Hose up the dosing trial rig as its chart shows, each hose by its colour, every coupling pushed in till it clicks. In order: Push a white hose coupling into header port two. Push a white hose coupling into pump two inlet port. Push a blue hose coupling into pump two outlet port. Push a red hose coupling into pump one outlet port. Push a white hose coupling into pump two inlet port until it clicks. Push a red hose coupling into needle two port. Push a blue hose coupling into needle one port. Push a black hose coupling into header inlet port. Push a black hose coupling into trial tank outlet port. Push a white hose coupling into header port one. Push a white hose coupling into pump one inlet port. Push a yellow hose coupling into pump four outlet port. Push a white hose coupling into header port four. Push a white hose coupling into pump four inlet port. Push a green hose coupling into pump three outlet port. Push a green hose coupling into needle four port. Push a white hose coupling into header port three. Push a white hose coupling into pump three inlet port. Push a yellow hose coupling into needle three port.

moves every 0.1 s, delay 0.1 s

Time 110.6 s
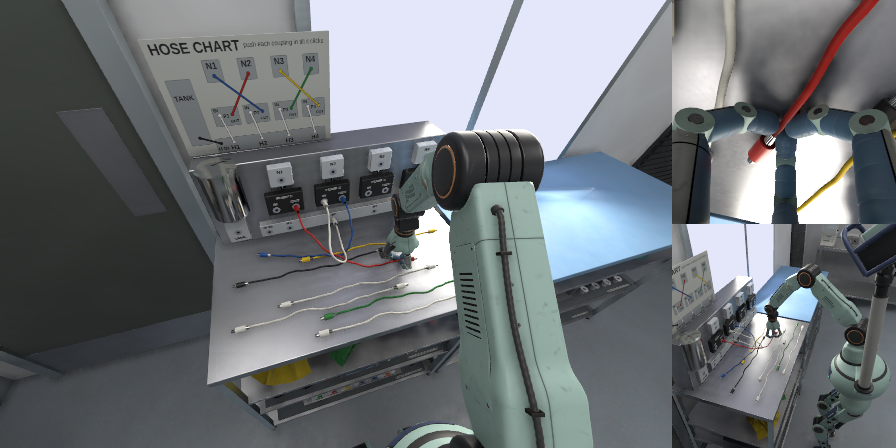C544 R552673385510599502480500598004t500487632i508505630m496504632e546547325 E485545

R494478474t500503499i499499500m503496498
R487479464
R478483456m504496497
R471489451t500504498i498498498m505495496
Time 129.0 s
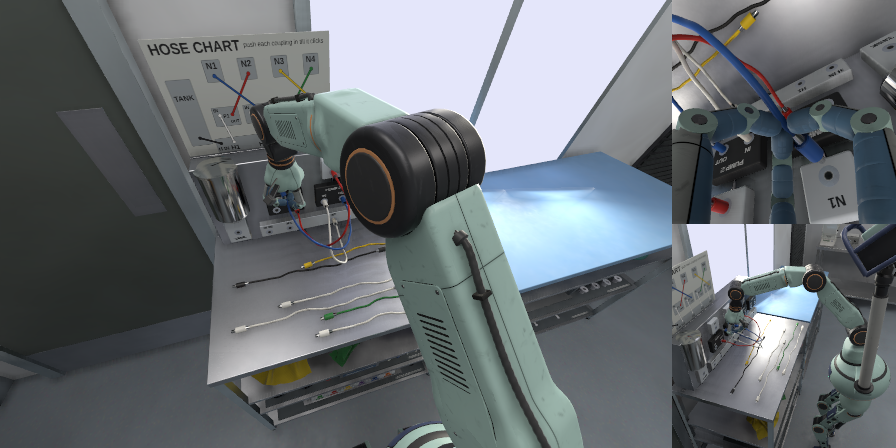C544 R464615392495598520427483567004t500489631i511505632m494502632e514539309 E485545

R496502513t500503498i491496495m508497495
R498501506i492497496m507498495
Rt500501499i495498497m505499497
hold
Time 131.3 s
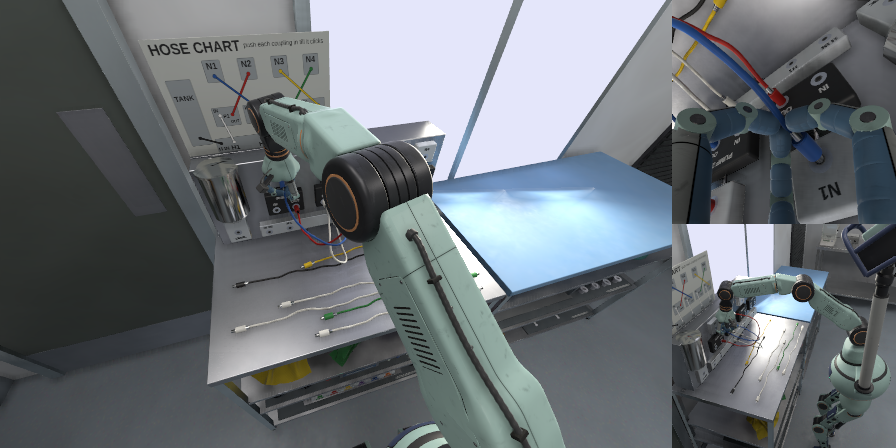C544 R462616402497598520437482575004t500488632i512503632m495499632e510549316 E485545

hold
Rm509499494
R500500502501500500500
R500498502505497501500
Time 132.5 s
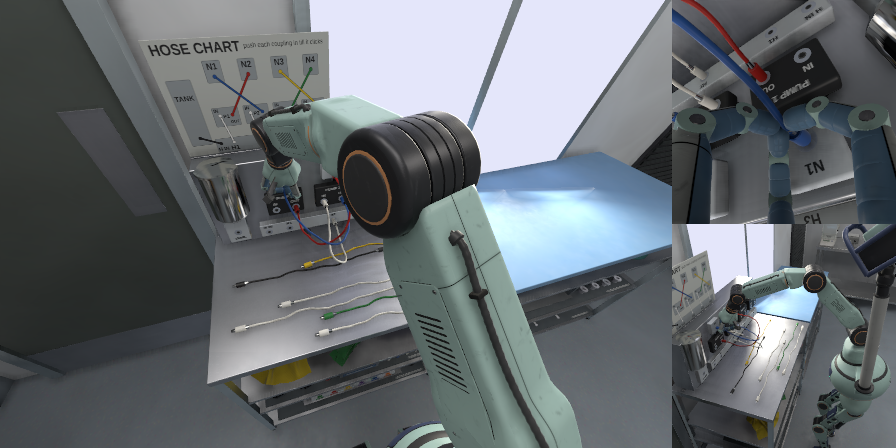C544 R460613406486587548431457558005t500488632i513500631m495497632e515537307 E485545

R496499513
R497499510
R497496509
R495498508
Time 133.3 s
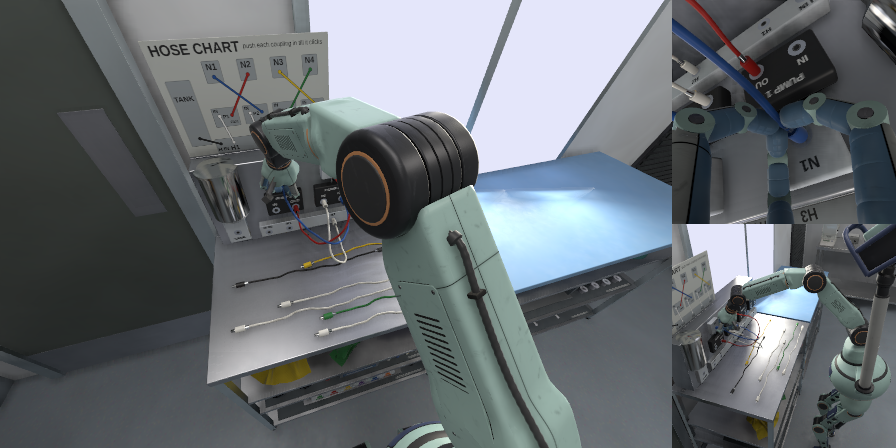C544 R459613407486586548431457558007t500487632i514497631m495497631e514537308 E485545

R501501509
R499500508
R496499508
R495499507
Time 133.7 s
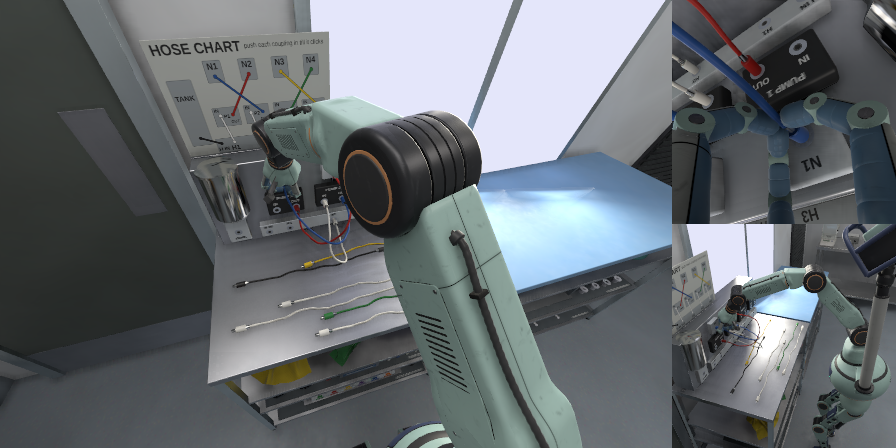C544 R460613407486587548431457558007t500487632i515497631m495497631e515537308 E485545

hold
hold
R498500504t500506497i490500496m506500495
R499500501500500500500t500500499i496504498m498505498
R500499498495500498500t500493501i503508501m489510501
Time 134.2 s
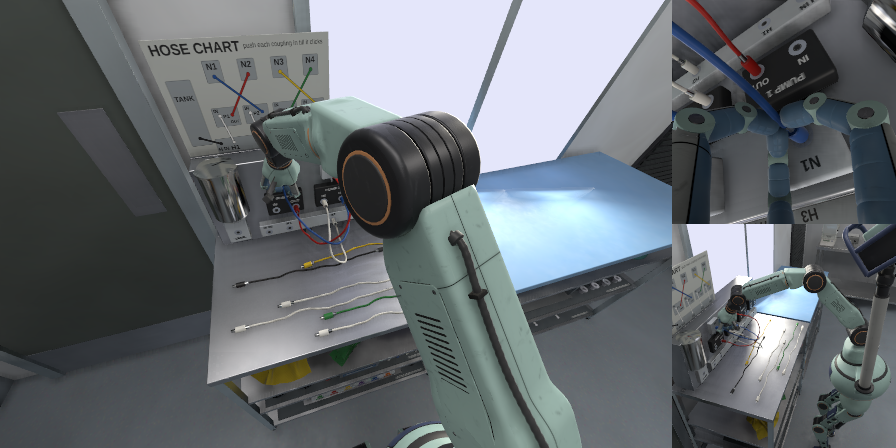C544 R460613406486587548431457558007t500487632i515497631m494498631e515537307 E485545

R502497494489500497500t500491501i505512501m486511501
R505497491483500495500t500491501i504513502m487511502
R505497490482500495500t500496500i503508501m493508501
R503498493488500497500t500499500i501503501m498504501
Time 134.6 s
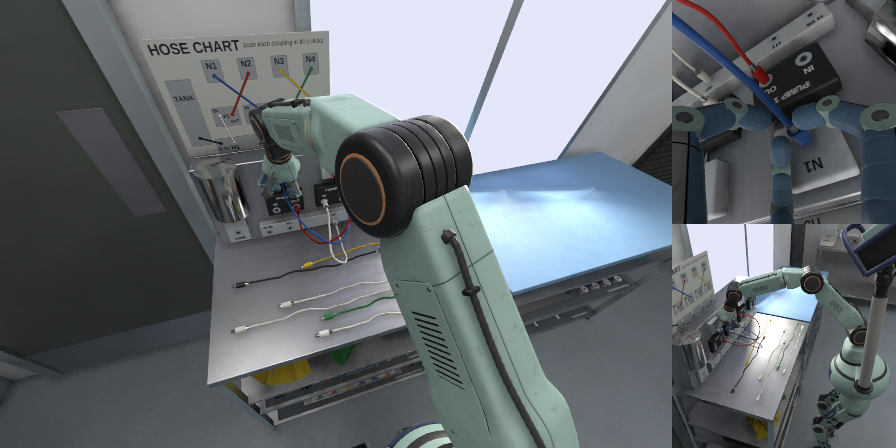C544 R461612402491594532429472565027t500478633i519510632m481509632e513542311 E485545

Rm501501500
hold
hold
R500494493499492500500
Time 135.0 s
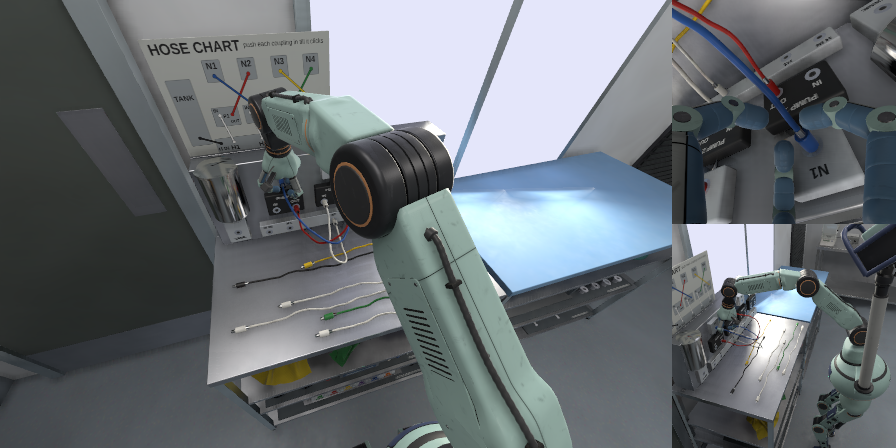C544 R462612401493596525429477567029t500478633i519511633m481511633e513543312 E485545

R500488485498484499500
R499489474497478499500
R495496465496473499500
R490508457496469498500
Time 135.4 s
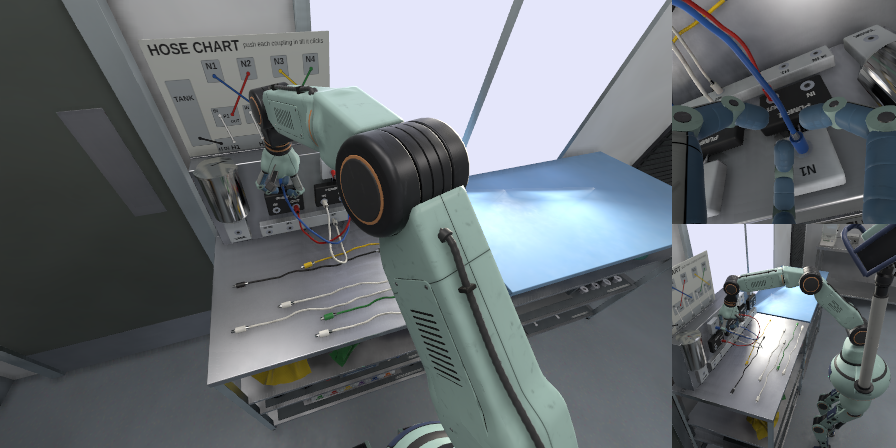C544 R461609393488597520414480547029t500478633i519511633m481511633e516537307 E485545

R484520452496467497500
R479529454497467497500
R474533459497467497500
R470534467497467497500
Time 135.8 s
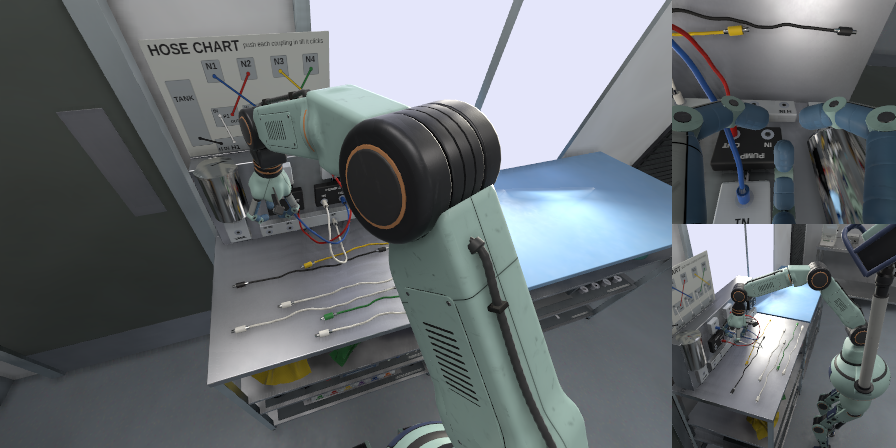C544 R452620370486599508401486495029t500478633i519511633m481511633e513533301 E485545

R468535474498467497500
R466538480499467498500
R466542486499468498500
R469546492499472499500
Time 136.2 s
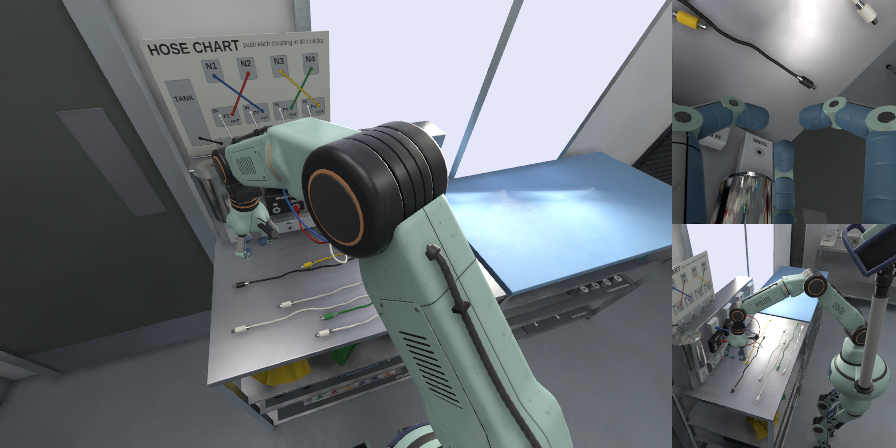C544 R438637361489599499415490448029t500478633i519511633m481511633e502543305 E485545

R474546498500478500500
R482544502501485500500
R488539504501491500500
R493531505500495500500
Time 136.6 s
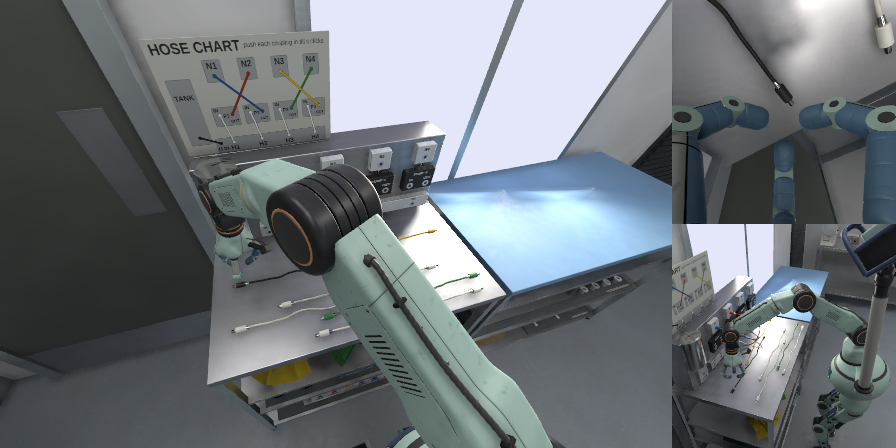C544 R429656361491600497430491429029t500478633i519511633m481511633e493557309 E485545

R496524506
R499513504
R500505501
hold
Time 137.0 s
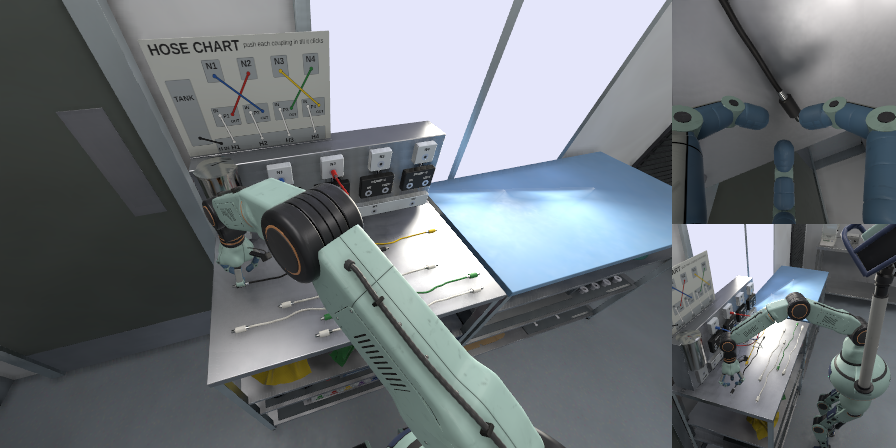C544 R428662362491599496432491428029t500478633i519511633m481511633e491562311 E485545

hold
R504510503500500501500
R508520505501499501500
R508525506
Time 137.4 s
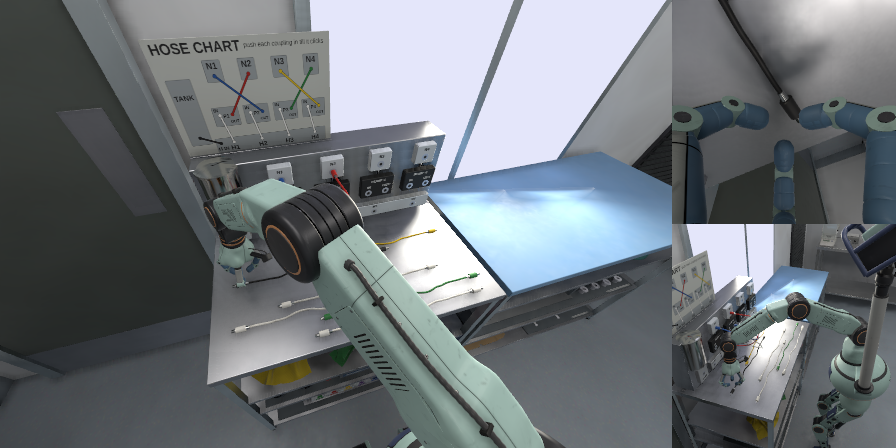C544 R429666363490599497432491427029t500478633i519511633m481511633e491564313 E485545

R505524504
R502521502
R500515501
R500508500
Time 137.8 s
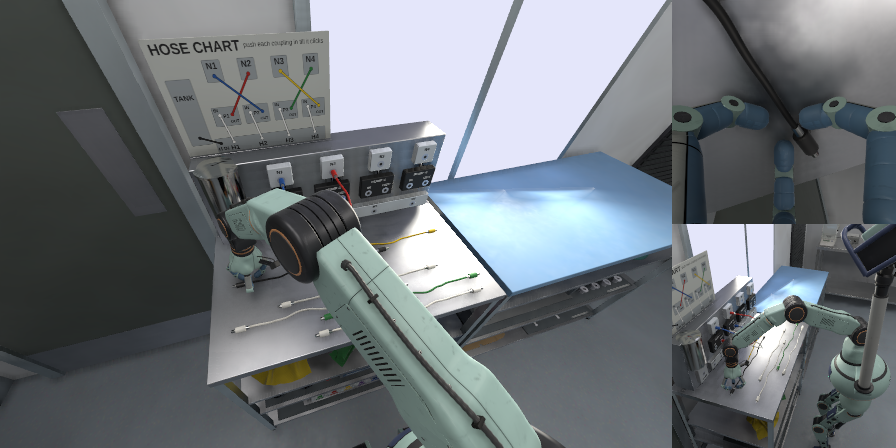C544 R431675365490599497432491427029t500478632i519511633m481511633e491568315 E485545

hold
R499504499i500499500
Rt500499502
Rt500503502i496497500m504497500
hold
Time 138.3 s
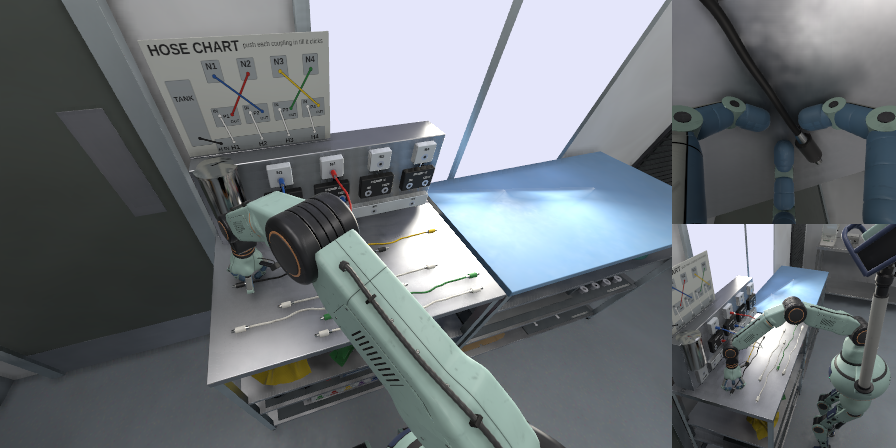C544 R431675365490599498432492427023t500481631i517510632m482510633e490568315 E485545

Ri496498500m504498500
Rt500502502i496498501m505498500
Rt500502502i496498501m504498500
Ri496498501m504497500
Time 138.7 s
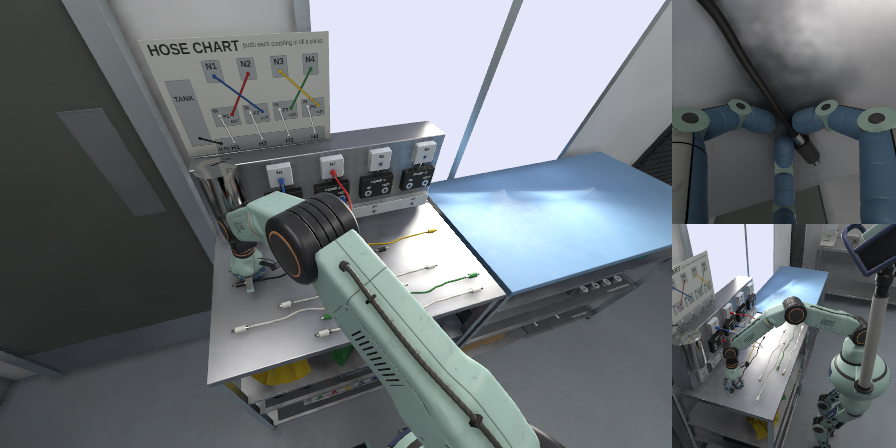C544 R431675365490599498432492427015t500484631i513508632m487508633e490568315 E485545

Rt500502501i496497500m504497500
Rt500503501i496497500m505498500
Ri496497500m505498500
Rt500504501i500499500m506498499
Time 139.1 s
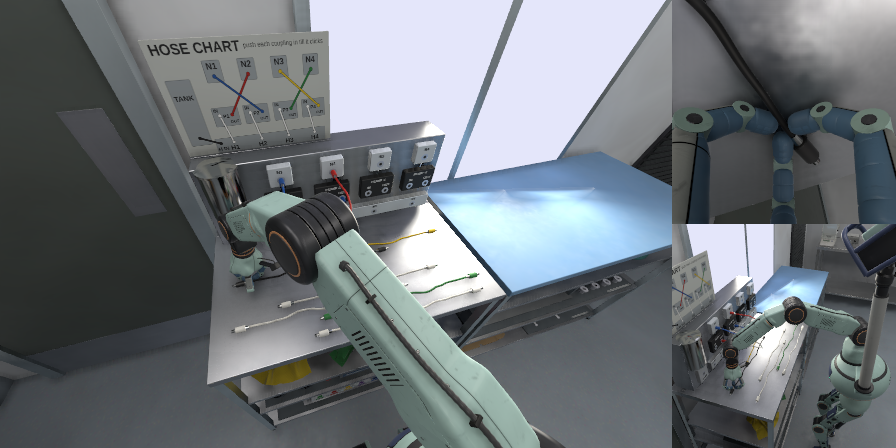C544 R431675365490599498432491427009t500486632i511506633m489505634e490568315 E485545

Rt500499501m506498499
Rm506497498
Ri499500500m506497499
Rm506498499
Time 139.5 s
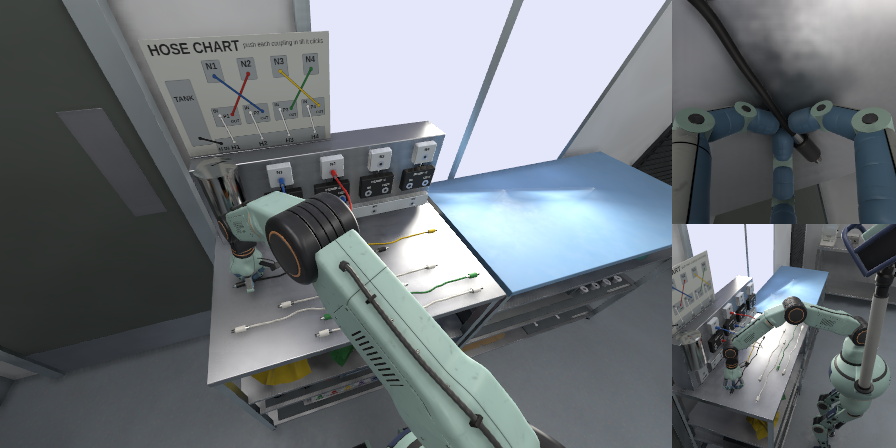C544 R430675365490599498432491427008t500486632i512506633m492503633e490568315 E485545

Rm506498499
Rt500501500i497499499m504499498
Rt500504498i494498496m506498495
Rt500506497i491496494m509496493
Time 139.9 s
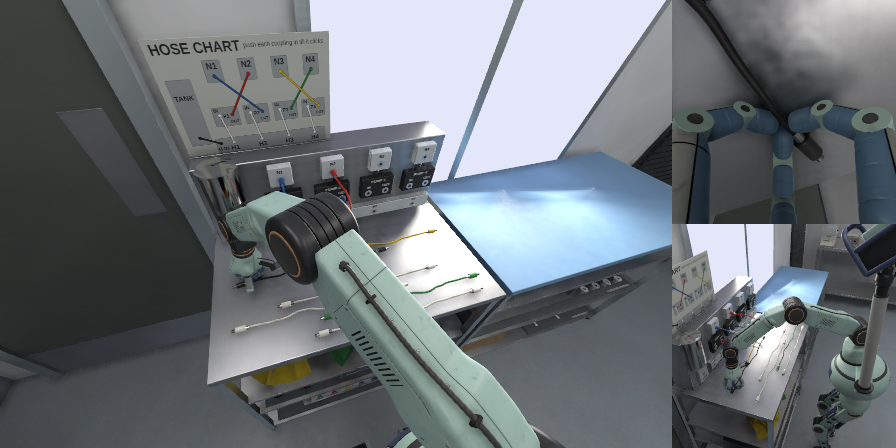C544 R430676365490599498432491427006t500488631i512506632m493503633e490568315 E485545

Ri490496494
Ri491496495
R500502500
R500499500
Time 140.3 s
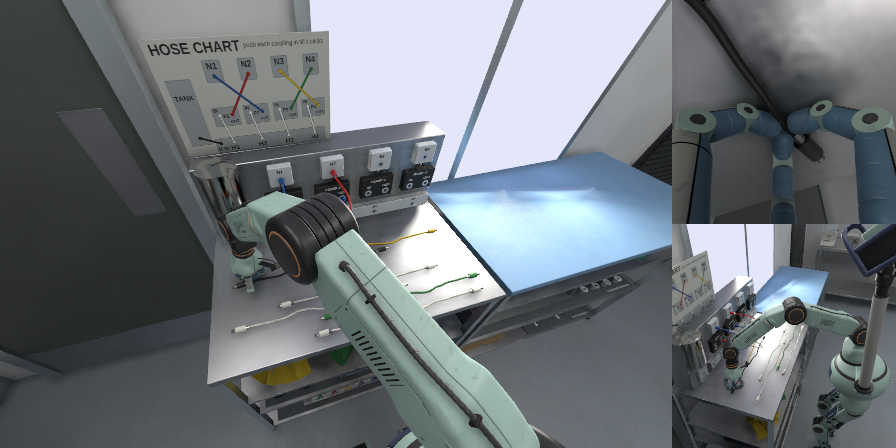C544 R431676365490599498432491427005t500489631i512505632m494502632e490568315 E485545

R500495499
R501486496t500503499i492497496m508497495
R503477491500501500500t500501500i494498498m505498497
R507474479500503500500i495499498m505499497
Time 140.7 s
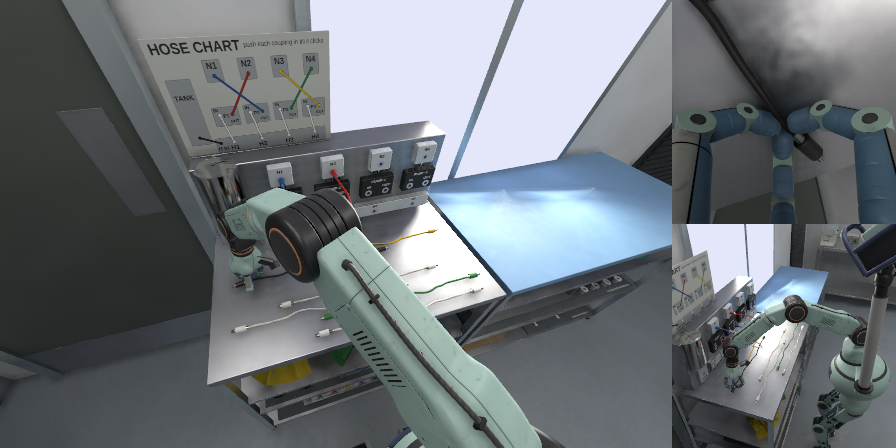C544 R431670363490599498432491427005t500488631i512505632m494502633e492563313 E485545

R510474467500505501500i494498497
R515477455500508501500m506499497
R518482447500511500500t500502499i493498497m507498496
R521487445500516500500i494498497m506499496
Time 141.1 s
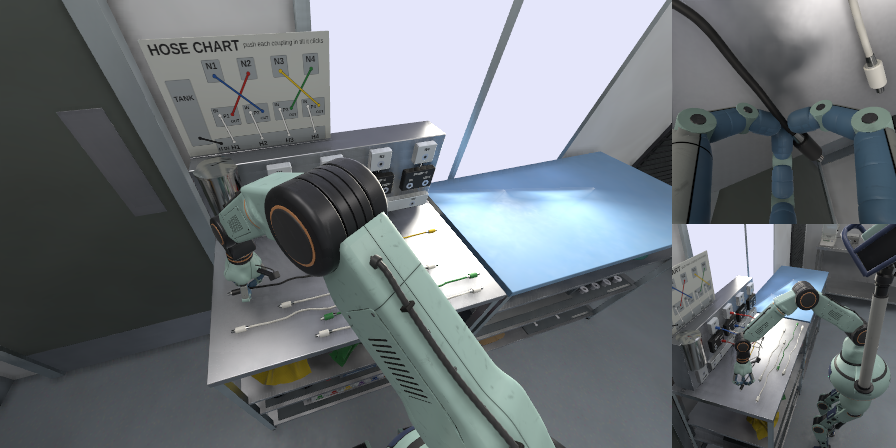C544 R437661345488599500424491436005t500488632i512505633m494502633e498545302 E485545

R524490447500522501500i493498497m506498496
R525492458500527501500t500503498i492497496m507497495
R523494474500531501500i491497495m508497494
R520496488501533501500t500504497i490496494m509497493
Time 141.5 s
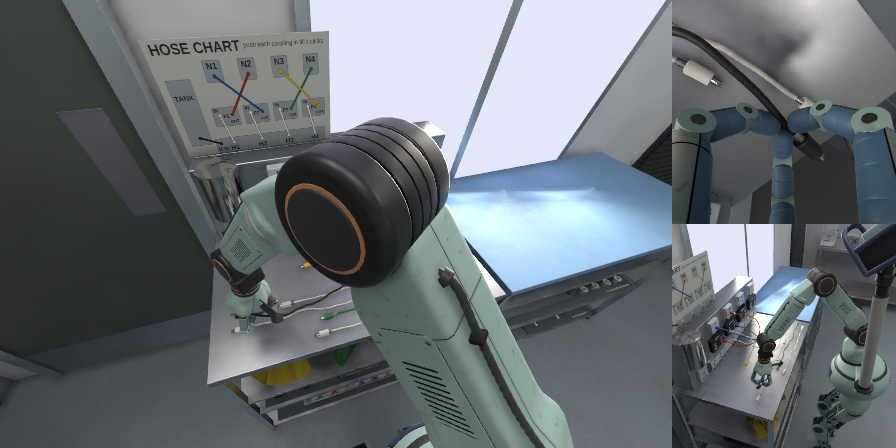C544 R449657327486599507404488475005t500488632i512505633m494502633e505531291 E485545

R519497497502533501500t500505497m510496493
R518498503502533501500
R517498507502533501500
R515499515502534500500
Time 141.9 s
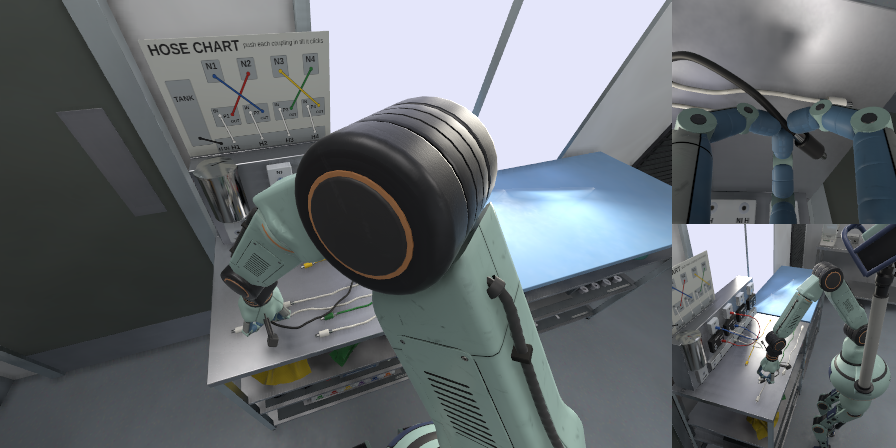C544 R456656329490598516404486524004t500488632i512505632m494502633e509528288 E485545

R511501525502532500500
R504505541502528500500t500504498i491497495m508497494
R496506554502523500500t500502499i493498497m505498496
R491508560502516499500i494498497m505498497
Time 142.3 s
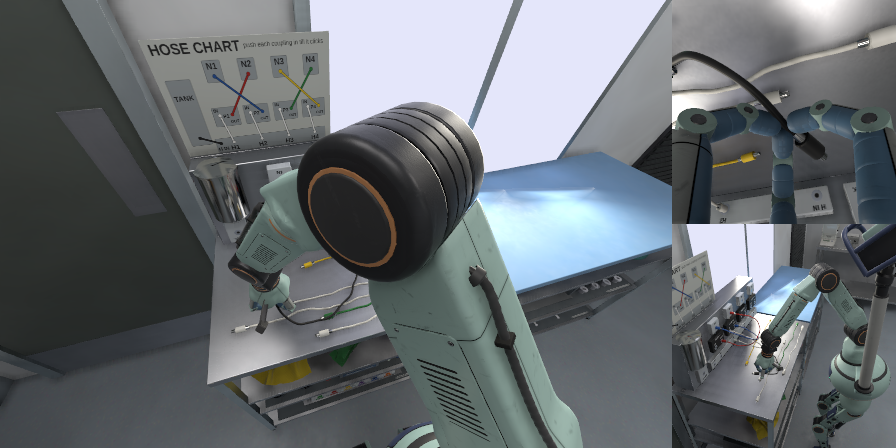C544 R457658348497598521420485558005t500488632i512505633m494502633e507533295 E485545

R487508561502510499500i493498497m506498496
R485509558501507500500t500503498i492497496m507498495
R485510555501505500500t500504497i491497495m508497494
R486511551501503500500i490496494m509497493
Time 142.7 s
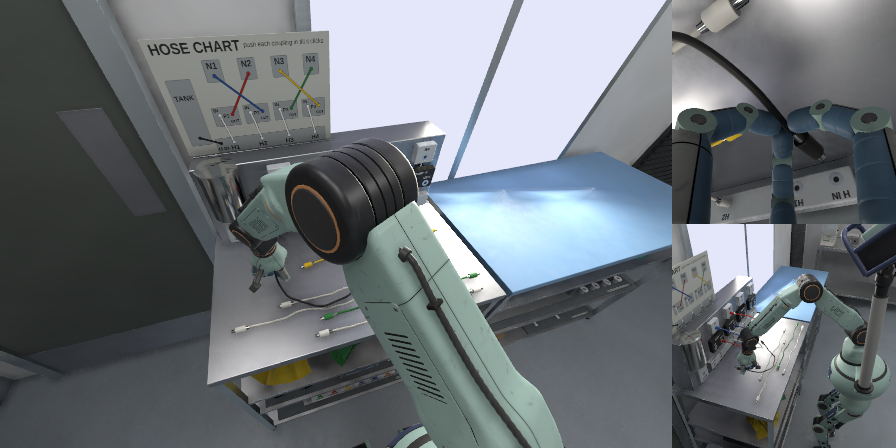C544 R451662373500598521426486566005t500488632i512505633m494502633e501547308 E485545

R488511544501502500500t500505497i489496494m510496493
R489510537
R491509530
R493507522501500501500
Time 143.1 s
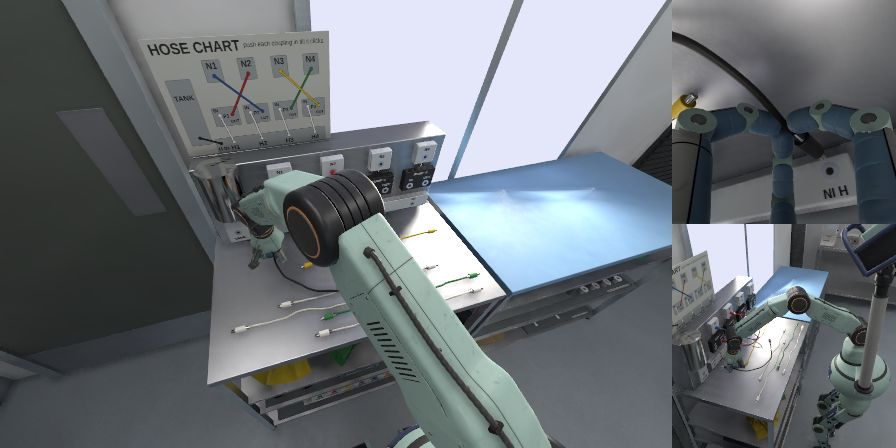C544 R447666387501598521427486567004t500488632i512505633m494502633e497562316 E485545

R495506515
R498503508i491497495m508497494
Rt500502499i493498497m506498496
Ri494499497m505499497
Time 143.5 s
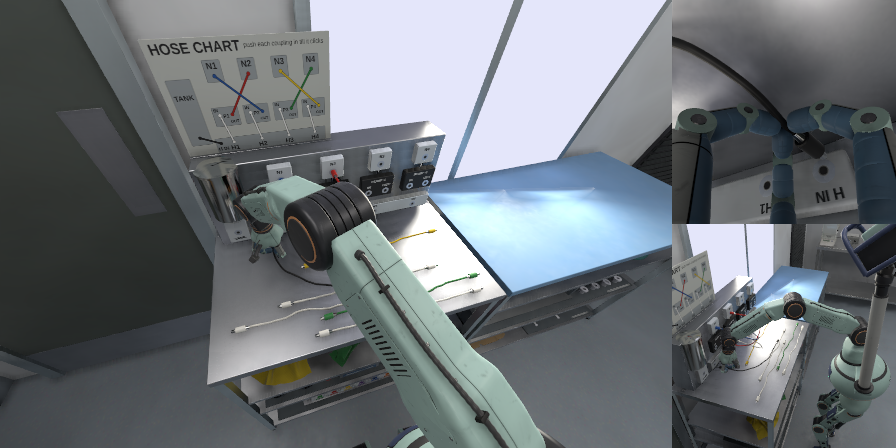C544 R446667391500598522427485567005t500488632i512505633m494502633e496566318 E485545

hold
R499500500
hold
hold
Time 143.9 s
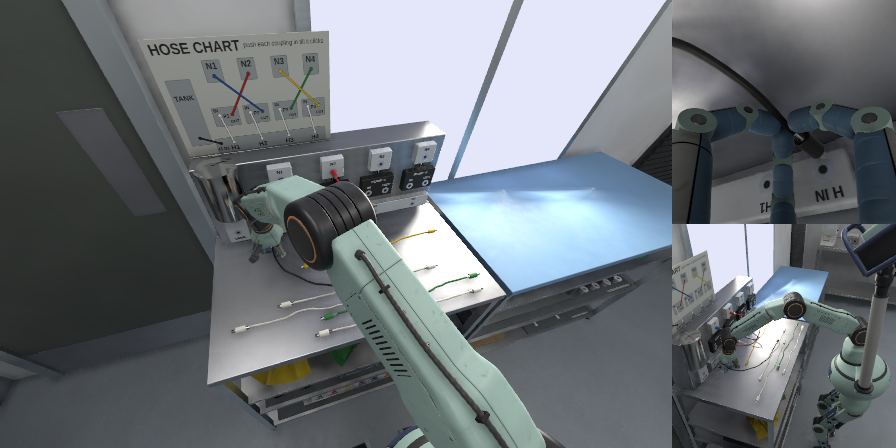C544 R446667391500598522427485567005t500488632i512505633m494502633e496566318 E485545

hold
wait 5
R499499502500503500500
R498498504500506500500
R497498505500508500500
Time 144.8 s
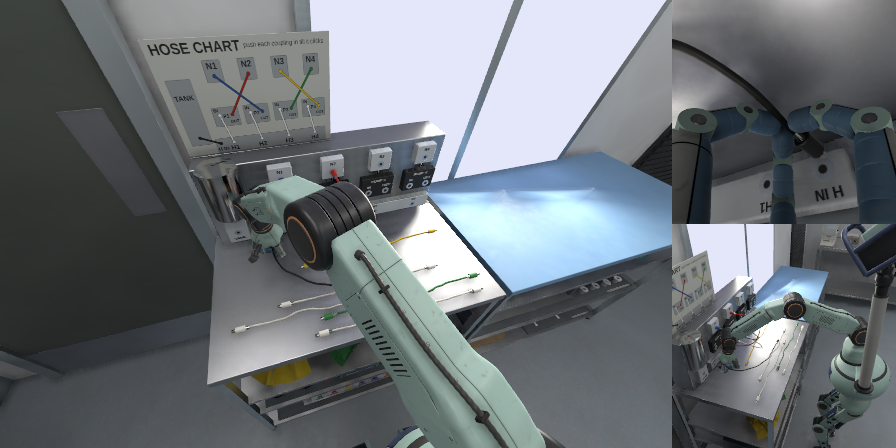C544 R446666391501598522429485569005t500488632i512505633m494502633e496567319 E485545

R497498506500509500500
R497498505500508500500
R498498504500506500500i493498497
R499500504
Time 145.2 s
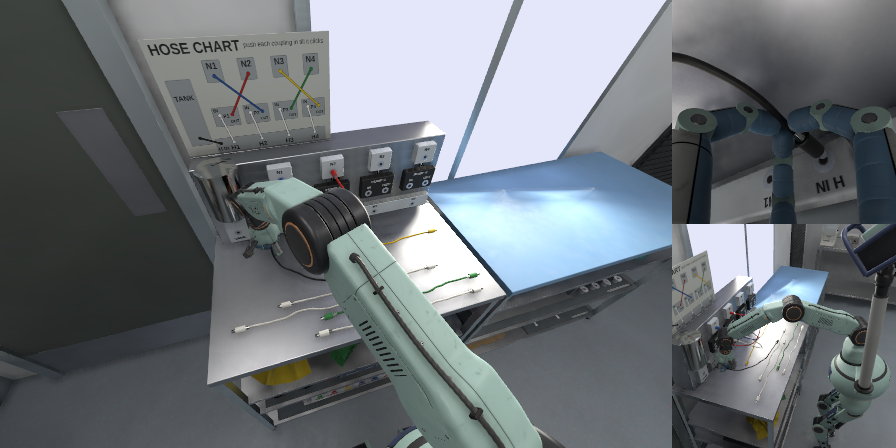C544 R444665393503598522439485578005t500488632i512505633m494502633e495570319 E485545

R500502506
R501502506
R501502505
R500502505
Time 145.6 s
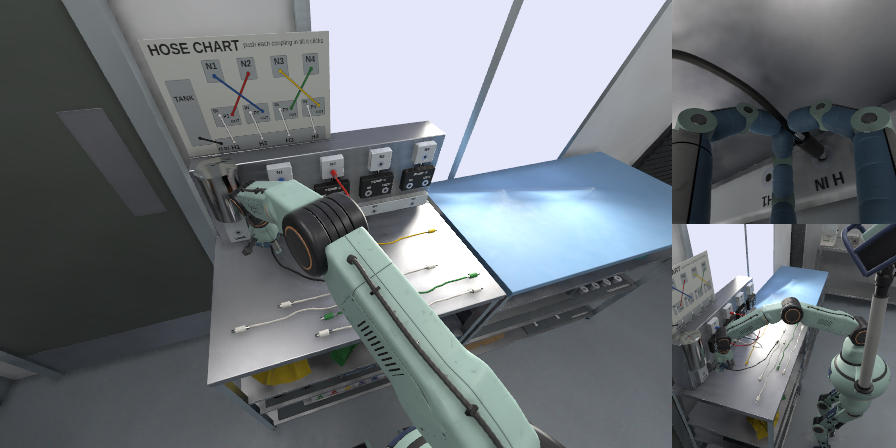C544 R445666396504598521439485578005t500488632i512505633m494502633e495573321 E485545

R498500505
R498499503501501500500m506499496
R499499502t500504498i492498496m506498496
R500499502500500500500t500504497i491498495m507498495
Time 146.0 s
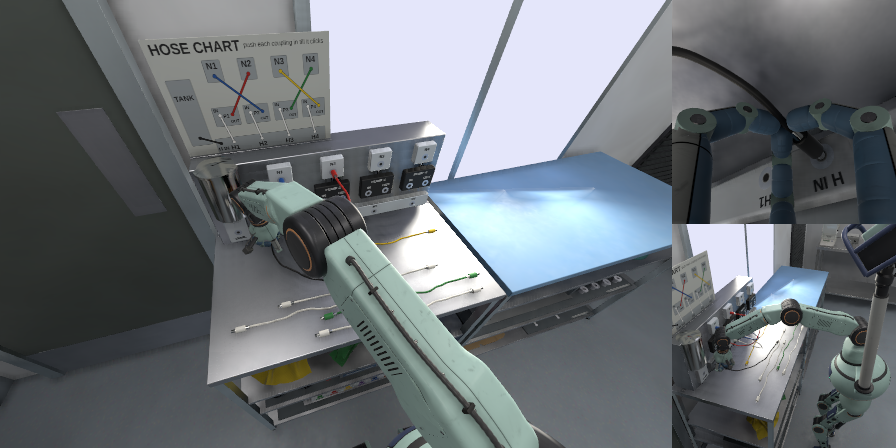C544 R444666397504597522440485578005t500488633i513504633m494501633e494574321 E485545

Rt500505497i490498495m508498494
Ri489497494
R499500501t500506496m509497493
hold
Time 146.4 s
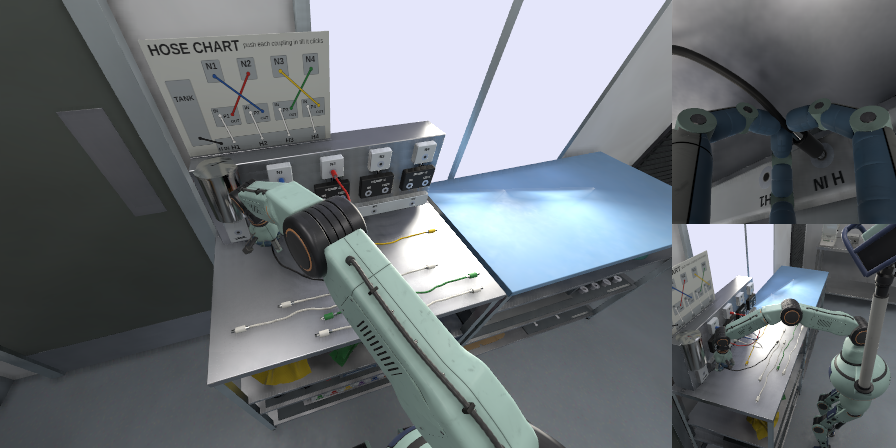C544 R444666397504598522440485578004t500488632i512503633m495501633e494575321 E485545

hold
hold
R499498504506495501500
R498498506511490502500
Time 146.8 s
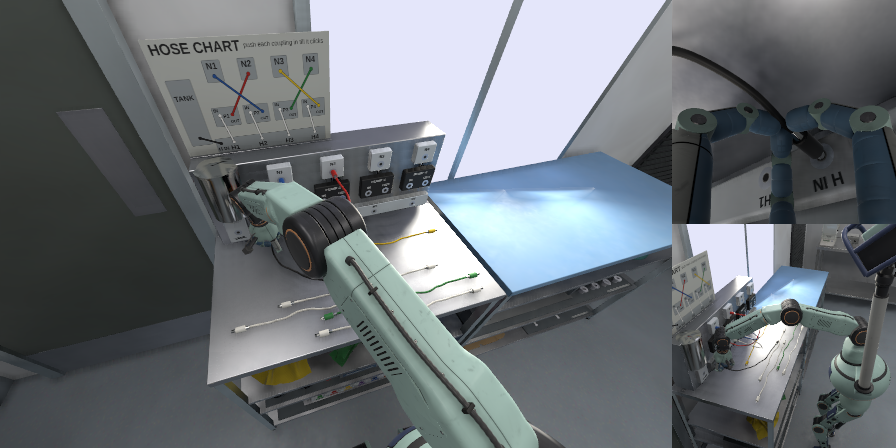C544 R444667397503597525437482576004t500488632i513503633m495500632e495573320 E485545

R496497507513488503500
R496498508513488503500t500505497
R495497509509493502500i488499494
R495498510
